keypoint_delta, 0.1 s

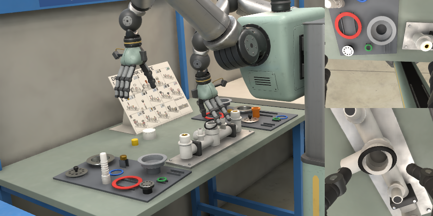R 144 506 1756, 11 99 13, 45 6 -89, 71, tips 0 -45 145, 23 101 131, 0 43 147, -23 103 129. L -114 325 1545, 0 100 0, 68 0 73, 126, tips 0 76 145, 23 -74 147, 0 -74 147, -23 -74 147. Base. Camera 641, -2 25 97, 100 9 0

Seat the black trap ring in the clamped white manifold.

R496502495482502498526496517i500503497m500500500r500500500 L500500499500500501500500501
